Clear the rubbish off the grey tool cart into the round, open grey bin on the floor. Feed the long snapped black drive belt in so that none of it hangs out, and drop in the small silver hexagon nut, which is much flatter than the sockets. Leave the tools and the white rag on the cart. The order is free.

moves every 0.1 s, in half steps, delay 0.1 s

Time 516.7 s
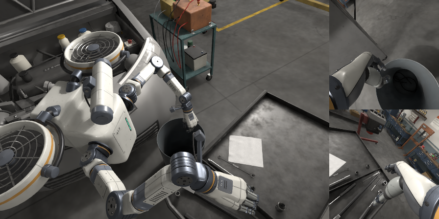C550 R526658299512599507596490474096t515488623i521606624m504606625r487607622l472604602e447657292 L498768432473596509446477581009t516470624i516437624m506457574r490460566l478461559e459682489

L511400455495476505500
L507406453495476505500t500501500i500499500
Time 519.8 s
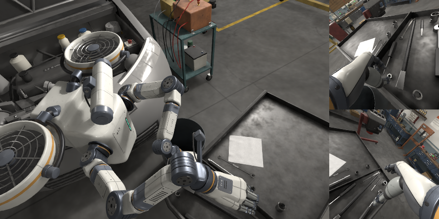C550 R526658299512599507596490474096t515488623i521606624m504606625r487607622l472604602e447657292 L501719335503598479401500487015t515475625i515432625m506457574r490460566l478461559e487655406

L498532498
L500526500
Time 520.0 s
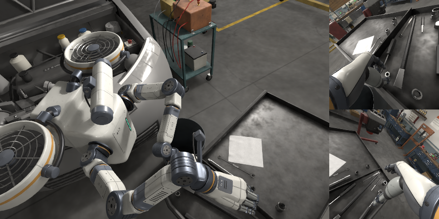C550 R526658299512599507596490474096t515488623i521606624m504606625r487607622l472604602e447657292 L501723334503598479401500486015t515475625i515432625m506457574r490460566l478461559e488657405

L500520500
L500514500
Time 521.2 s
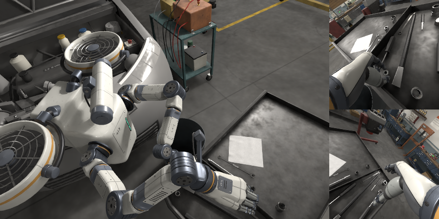C550 R526658299512599507596490474096t515488623i521606624m504606625r487607622l472604602e447657292 L500725334503598478401499486010t516472625i515437625m506457574r490460566l478461559e489659405

Lt500494500i501505500
Lt499497499i500502499
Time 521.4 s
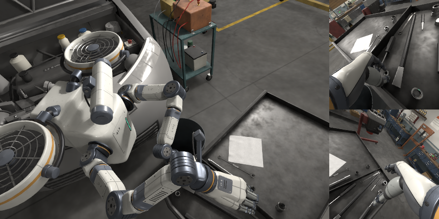C550 R526658299512599507596490474096t515488623i521606624m504606625r487607622l472604602e447657292 L500725334503598478401499486008t515471625i515439626m506457574r490460566l478461559e489659405

Lt500492498i501506498m500500499r500500499
Lt501487496i502510496m500500497r500500497l501499498
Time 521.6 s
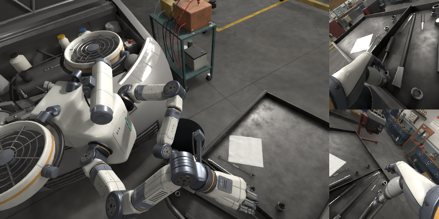C550 R526658299512599507596490474096t515488623i521606624m504606625r487607622l472604602e447657292 L500724334503598478401499486008t515471625i516439626m506457574r490460566l478461559e489659405

Lt501484495i502512496
Lm500500497r500500497l501499497
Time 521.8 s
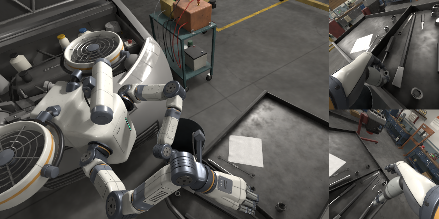C550 R526658299512599507596490474096t515488623i521606624m504606625r487607622l472604602e447657292 L500725334502598478401499486007t516470625i516441625m506456573r490460565l479461558e489659405

Lm500500497r500500497e504512501
L502500502i502512496m500500497r500500497l500500498
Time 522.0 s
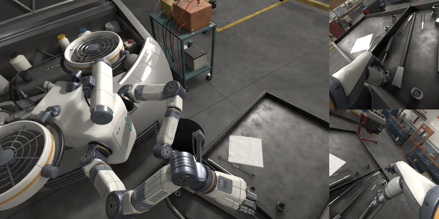C550 R526658299512599507596490474096t515488623i521606624m504606625r487607622l472604602e447657292 L500725334503598478401499486006t516469624i516440625m507456571r490460563l479460556e489660405

L502490502m500500497r500500497l500500498
L500472500
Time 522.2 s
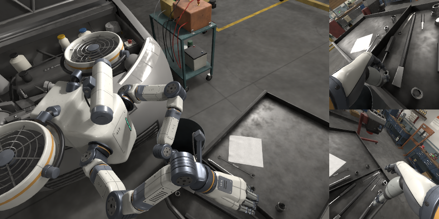C550 R526658299512599507596490474096t515488623i521606624m504606625r487607622l472604602e447657292 L501725335502598479401499486006t515469624i516440625m507456569r490460561l479460555e489660406

L498452500t501490498i501509498m500500497r500500497l500499498
L500442500t501494499i501505499m500500497l500499498
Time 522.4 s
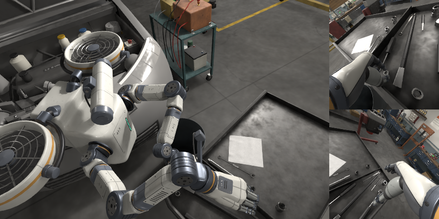C550 R526658299512599507596490474096t515488623i521606624m504606625r487607622l472604602e447657292 L500721334503598479401500486006t515469624i516440625m507456568r490460560l479460554e489658406

L500442500r500499498
L500460500i501507498r500498499
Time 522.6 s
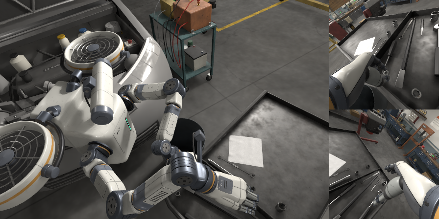C550 R526658299512599507596490474096t515488623i521606624m504606625r487607622l472604602e447657292 L501714334503598479401500486006t515469625i516439626m507456566r490460558l478459553e488655407

L500482500
hold
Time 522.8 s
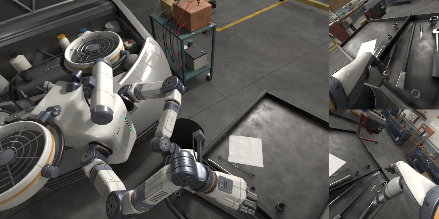C550 R526658299512599507596490474096t515488623i521606624m504606625r487607622l472604602e447657292 L501711335503598479401500486007t515469625i516439626m507456565r490459558l478459552e488654408

hold
L498480512500500502500
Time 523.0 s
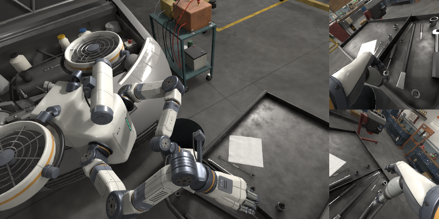C550 R526658299512599507596490474096t515488623i521606624m504606625r487607622l472604602e447657292 L501710334503598479401500486007t515470625i516440626m507456565r490458558l478459552e488654408

L498462530501502506500
L500466563503502515500
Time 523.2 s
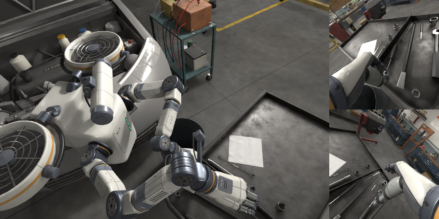C550 R526658299512599507596490474096t515488623i521606624m504606625r487607622l472604602e447657292 L500708336502598479401499486007t515470625i516440626m507456565r490458558l478459552e488652411

L500482592503502525500e516494597
L499492608502504529500t501493498m500500501r500500501l500500501e512502614
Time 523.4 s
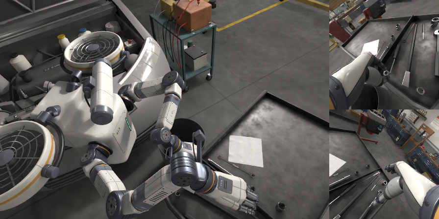C550 R526658298512599507596490474096t515488623i521606624m504606625r487607622l472604602e447657292 L500704344495598480401492487007t515470625i516440626m507456565r490458558l478459552e490652421

L499498610503504527500t502491497i501508497m500499500
L498502614503504527500t502490497i501510497m500499499r499499499l500500499
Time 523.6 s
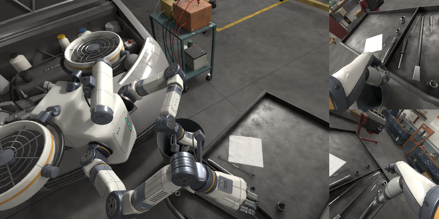C550 R526658299512599507596490474096t515488623i521606624m504606625r487607622l472604602e447657292 L500704356484597481402482488007t515469625i516439626m507456566r490458558l478459553e491653434

L500506612505504527500t501489497i501511496m500499498
L500514612505504527500t501488497i502512496r500499498l500499498
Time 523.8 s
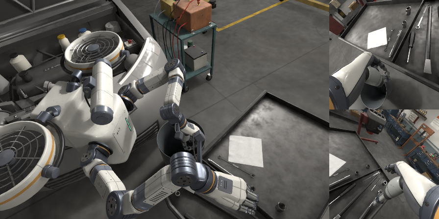C550 R526658299512599507596490474096t515488623i521606624m504606625r487607622l472604602e447657292 L499704368475595482404473489007t516469624i516440626m507455565r490458558l478459553e490656446

L501526610505504525500t501487496i502513495m500500498
L502540604506502520500r500500499e468536590
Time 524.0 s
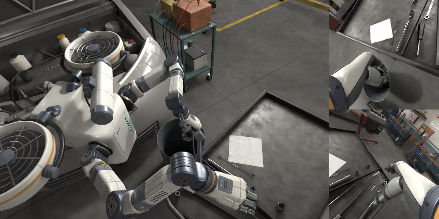C550 R526658299512599507596490474096t515488623i521606624m504606625r487607622l472604602e447657292 L499706381465592483407463490007t516469624i516440625m507455564r490457557l478458551e487661457

L504554596507502516500e464534579
L505568591506502513500
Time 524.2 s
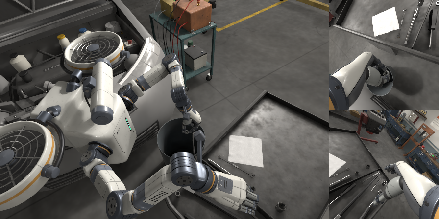C550 R526658299512599507596490474096t515488623i521606624m504606625r487607622l472604602e447657292 L499710392459590486410458490006t516469624i516440625m507455563r490457556l478458551e483664466

L506576583506502509500
L508584575507502505500
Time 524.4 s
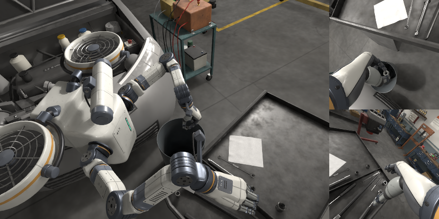C550 R526658299512599507596490474096t515488623i521606624m504606625r487607622l472604602e447657292 L499718401455588487412453490006t516469624i516440625m507455563r490457556l478458551e479669472

L507590569508500502500
L505594566506500501500
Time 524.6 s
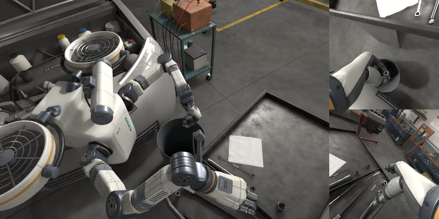C550 R526658299512599507596490474096t515488623i521606624m504606625r487607622l472604602e447657292 L500727409453588490413452489006t516469624i516440625m507455563r490457556l478458551e476674477

L502594562506502501500
L499596557506502501500
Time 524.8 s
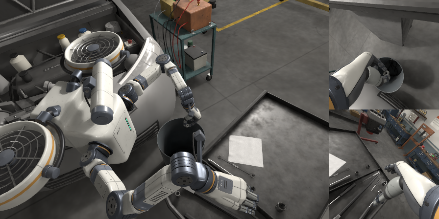C550 R526658299512599507596490474096t515488623i521606624m504606625r487607622l472604602e447657292 L500735414453588491413452488006t516469624i516440625m507455563r490457556l478458551e474676479

L497598555506500501500
L496598552506500499500
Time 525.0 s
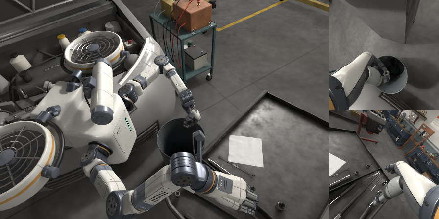C550 R526658299512599507596490474096t515488623i521606624m504606625r487607622l472604602e447657292 L500748422451587494414451488006t516469624i516440625m507455563r490457556l478458551e470681483

L492602549506500499500e488520508
L489604547504500501500e493516505
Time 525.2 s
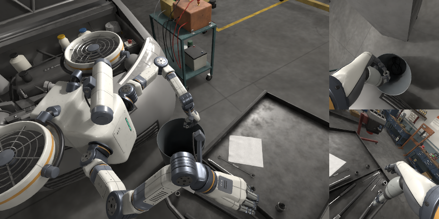C550 R526658299512599507596490474096t515488623i521606624m504606625r487607622l472604602e447657292 L499759428451587496414451487006t516469624i516440625m507455563r490457556l478458551e468683484

L488602542504500501500
L484602538504502501500
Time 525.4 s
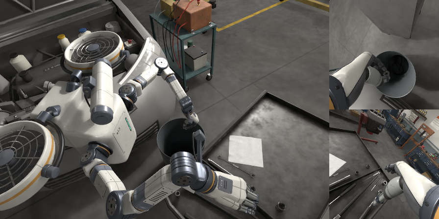C550 R526658299512599507596490474096t515488623i521606624m504606625r487607622l472604602e447657292 L498767431451587496414451487006t516469624i516440625m507455563r490457556l478458551e468684484

L483604535504502501500
L483604535504500499500
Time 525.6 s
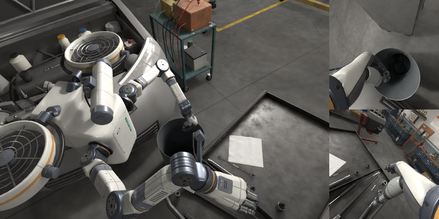C550 R526658299512599507596490474096t515488623i521606624m504606625r487607622l472604602e447657292 L496781437450586498414450487006t516469624i516440625m507455563r490457556l478458551e469689482

L481604535504500499500
L481604533504500501500e520542471
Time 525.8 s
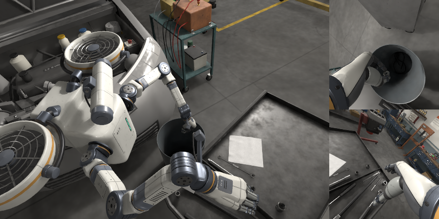C550 R526658299512599507596490474096t515488623i521606624m504606625r487607622l472604602e447657292 L494793441450586500414450486006t516469624i516440625m507455563r490457556l478458551e471693480

L483604533504500501500e521544467
L485600534504500499500
